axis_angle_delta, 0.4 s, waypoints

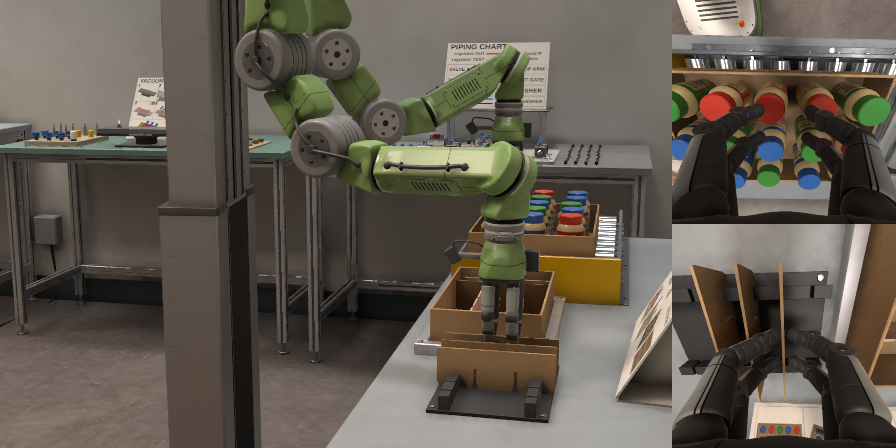R 441 -329 6, 0 0 -100, 10 99 0, 6, tips 18 -10 147, 18 12 147, -18 12 146, -18 -11 147. L 442 359 136, 0 0 -100, 11 99 0, 44, tips 18 30 147, 18 -30 147, -18 -30 147, -18 30 147. Base. Camera 454 -1881 474, -17 97 -19, 99 17 -1

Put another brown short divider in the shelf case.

right position: 0.0 0.0 -0.5; rotation: -0.28 -0.92 -0.28 0.2; gripper: 0.0; thumb: 0.0 0.5 0.0; index: 0.0 -0.5 0.0; middle: 0.0 -0.7 -0.1; ring: 0.0 0.8 -0.1
left position: 0.0 0.0 0.0; gripper: 4.4; thumb: 0.0 0.0 -0.1; index: 0.0 0.0 0.0; middle: 0.0 0.0 0.0; ring: 0.0 0.0 0.0
base: 0.0 0.0 0.0
